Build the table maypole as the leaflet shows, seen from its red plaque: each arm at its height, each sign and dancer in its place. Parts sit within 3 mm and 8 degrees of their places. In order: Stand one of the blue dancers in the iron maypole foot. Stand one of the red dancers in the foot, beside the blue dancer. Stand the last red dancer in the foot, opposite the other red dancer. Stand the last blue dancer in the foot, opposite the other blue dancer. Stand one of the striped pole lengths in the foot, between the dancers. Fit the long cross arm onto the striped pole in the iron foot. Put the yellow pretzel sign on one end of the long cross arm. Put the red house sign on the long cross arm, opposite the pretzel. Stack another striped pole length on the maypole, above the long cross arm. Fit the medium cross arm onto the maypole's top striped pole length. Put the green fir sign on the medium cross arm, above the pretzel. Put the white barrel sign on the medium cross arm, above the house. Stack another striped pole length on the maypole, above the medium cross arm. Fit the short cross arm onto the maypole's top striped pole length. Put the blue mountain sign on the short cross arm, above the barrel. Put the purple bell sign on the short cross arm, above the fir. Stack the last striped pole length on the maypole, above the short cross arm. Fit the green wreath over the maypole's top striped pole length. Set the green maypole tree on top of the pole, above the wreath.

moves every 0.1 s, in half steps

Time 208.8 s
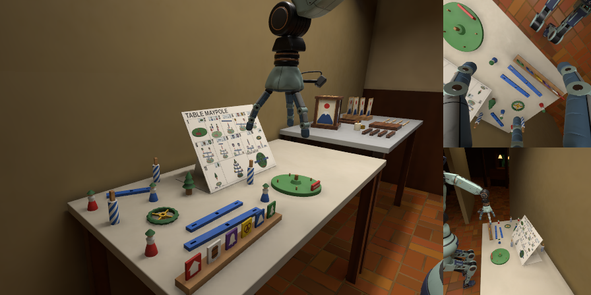C515 R537533421500600499450500413142t500418647i571541647m429541647e587436359

hold
R500494500
R500480500e503482499
R500464500e502466501
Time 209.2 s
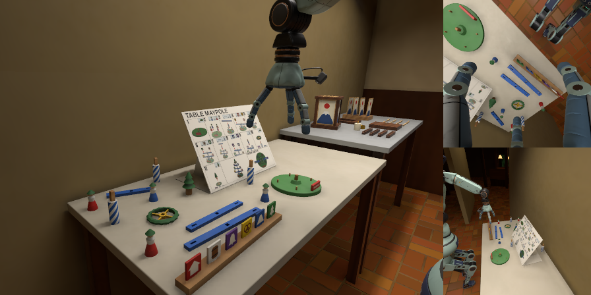C515 R537530421500600500450500413142t500418647i571541647m429541647e587434358

R499454502e502458501
R499454502e503458499
R500462500e500460500
R501476498e498466504
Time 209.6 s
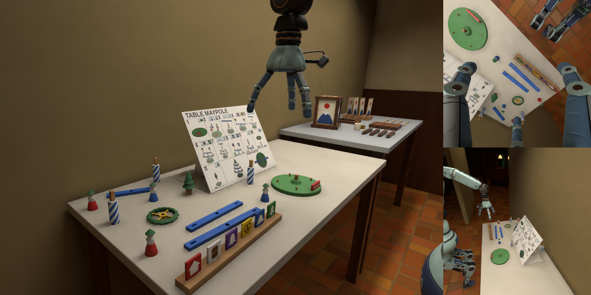C515 R537521421500600500450500413142t500418647i571541647m429541647e587425358

hold
R500502500
hold
hold
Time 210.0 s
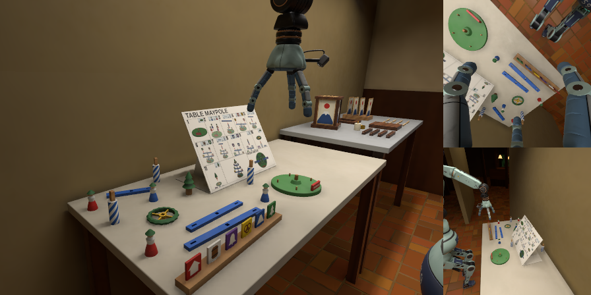C515 R537521421500600500450500413142t500418647i571541647m429541647e587423359

hold
hold
hold
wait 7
R495504520500514500500t500511500i491495500m509495500
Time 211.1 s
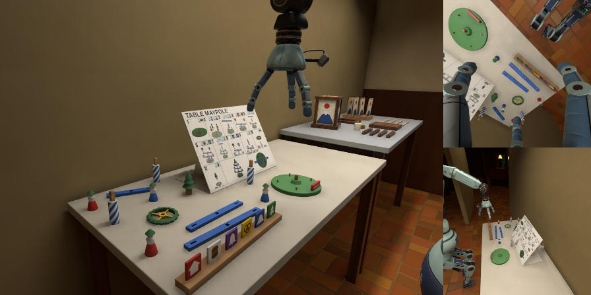C515 R537521421500600500450500413142t500418647i571541647m429541647e587423359

R489512539500530500500t500512500i490494500m510494500
R484518559500544500500t500511500i490495500m509495500
R482522572500554500500t500507499i491495499m509495499
R479524577502558501500t500506500i491495500m509495500
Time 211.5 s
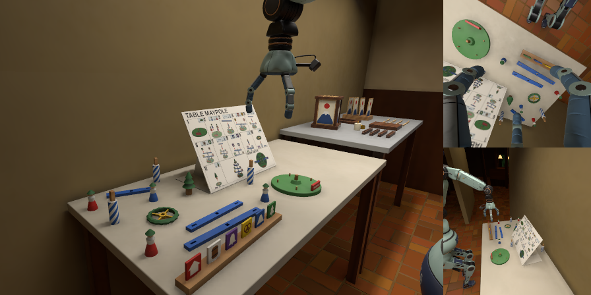C515 R534524433500600499426499433121t500432647i559534647m441534647e581428368

R479524577502558501500t500505500i497498500m503498500
R480522575502558501500t500506500i496498500m504498500
R480522575502558501500t500499500i495497500m505497500
R481522573502556501500t500508501i482489499m519489499
